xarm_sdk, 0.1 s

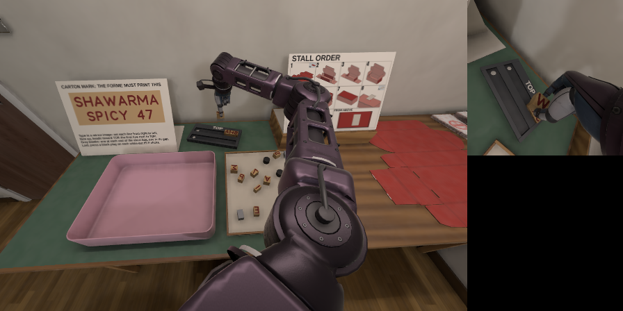R 512 -454 154, -15 13 -98, 77 -61 -20, 14, tips 13 20 104, 12 55 106, 6 38 52, -9 36 47, -18 35 43. Base. Head -49 49. Camera 102 -62 524, 43 -50 -75, -76 -65 0
arm.set_servo_cartesian([511.8, -453.8, 153.8, -168.4, -0.3, 51.5])
arm.set_gripper_position(144)
arm.move_thumb(12.8, 20.4, 104.4)
arm.move_index(12.4, 55.3, 105.5)
arm.move_middle(5.6, 37.9, 52.3)
arm.move_ring(-8.8, 35.7, 47.2)
arm.move_little(-18.3, 34.9, 43.0)
base.move(0.0, 0.0, 0.0)
head.move(-49.3, 48.6)

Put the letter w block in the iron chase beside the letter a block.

arm.set_servo_cartesian([530.5, -465.6, 112.0, -167.8, 0.1, 37.0])
arm.set_gripper_position(4)
arm.move_thumb(13.8, 39.4, 98.5)
arm.move_index(15.3, 37.0, 98.5)
arm.move_ring(-8.9, 35.9, 46.9)
arm.move_little(-18.0, 35.0, 43.1)
base.move(0.1, 0.2, 0.0)
head.move(-49.1, 48.6)
